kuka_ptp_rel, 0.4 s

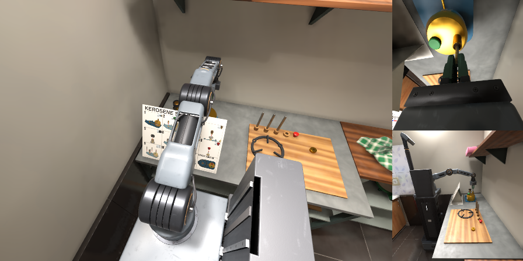R joints 89 67 41 0 73 -90, 75 -633 217, 0 0 -100, 2 -100 0, 7. Torso joints 595. Base. Head -75 52. Camera -40 94 836, 16 -59 -79, -97 -26 0

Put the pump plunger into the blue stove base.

PTP_REL {A1 0.00, A2 0.65, A3 0.67, A4 0.00, A5 -1.32, A6 0.00}
GRIP(4.3)
